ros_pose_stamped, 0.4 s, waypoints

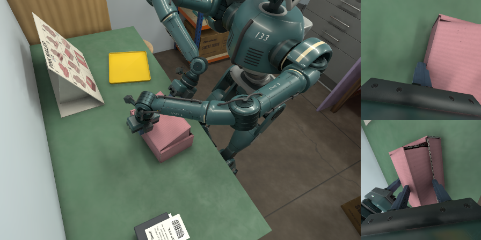R 425 -25 113, 58 2 -81, -81 -3 -58, 57. L 571 -6 70, 6 -20 -98, -100 -4 -5, 0. Base. Camera 767 487 823, -38 -49 -79, -84 54 7
right_pose: {position: {x: 0.4248, y: -0.0245, z: 0.1125}, orientation: {x: -0.684, y: 0.662, z: -0.212, w: 0.220}}
right_gripper: {position: 0.0571}
left_pose: {position: {x: 0.5707, y: -0.0063, z: 0.0695}, orientation: {x: 0.714, y: -0.692, z: 0.092, w: 0.053}}
left_gripper: {position: 0.0000}
base: {forward: 0.0000, left: 0.0000, turn_left: 0.000}

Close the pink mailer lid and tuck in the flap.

right_pose: {position: {x: 0.4148, y: -0.0246, z: 0.1035}, orientation: {x: -0.707, y: 0.684, z: -0.123, w: 0.129}}
right_gripper: {position: 0.0617}
left_pose: {position: {x: 0.5760, y: -0.0055, z: 0.0797}, orientation: {x: 0.714, y: -0.692, z: 0.092, w: 0.054}}
